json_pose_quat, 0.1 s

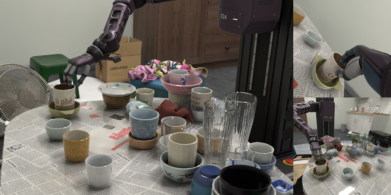R 645 -161 106, 40 5 -92, 89 21 40, 20, tips 12 23 104, 18 56 105, 3 56 105, -9 35 48, -18 35 44. Camera 1148 1173 569, -48 -81 -34, -86 50 3
{"arm": {"position": [0.645, -0.161, 0.106], "rotation": [0.143, 0.613, 0.764, 0.145], "gripper": 0.020, "thumb": [0.012, 0.023, 0.104], "index": [0.018, 0.056, 0.105], "middle": [0.003, 0.056, 0.105], "ring": [-0.009, 0.035, 0.048], "little": [-0.018, 0.035, 0.044]}}

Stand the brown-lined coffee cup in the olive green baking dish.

{"arm": {"position": [0.625, -0.159, 0.128], "rotation": [0.142, 0.607, 0.768, 0.146], "gripper": 0.032, "thumb": [0.013, 0.017, 0.104], "index": [0.019, 0.060, 0.105], "middle": [0.005, 0.061, 0.105], "ring": [-0.009, 0.034, 0.052], "little": [-0.018, 0.033, 0.047]}}
